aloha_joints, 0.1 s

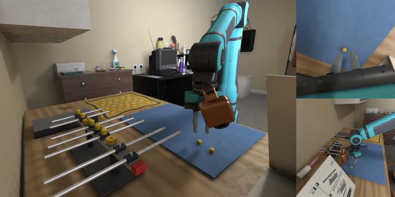R joints -4 2 113 0 65 -21, 647 47 66, 0 0 -100, -42 91 0, 26. Base. Camera 1112 200 303, -75 -60 -27, -62 79 -3
[-0.078, 0.041, 1.965, 0.002, 1.133, -0.361, 0.23, 0.000, 0.000, 0.000]

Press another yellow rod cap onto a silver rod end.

[-0.077, 0.046, 1.978, 0.003, 1.114, -0.362, 0.23, 0.000, 0.000, 0.000]
